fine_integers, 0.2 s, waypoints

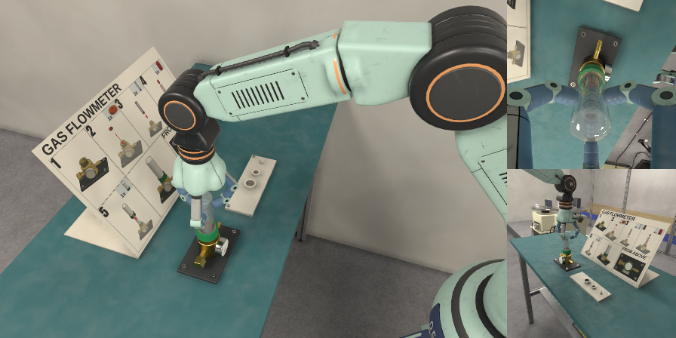R 519 -169 138, 1 -1 -100, -82 57 -1, 31, tips 0 -24 132, 20 11 132, -20 11 131. Camera 431 303 704, -1 -72 -69, -100 1 0
51898,-16913,13795,-14467,27824,-188,3073,0,-2412,13172,2034,1072,13176,-2022,1093,13149

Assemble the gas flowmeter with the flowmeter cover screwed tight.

51798,-16911,13495,-14467,27824,-189,1621,0,-1736,12858,1212,530,12749,-1207,513,12651
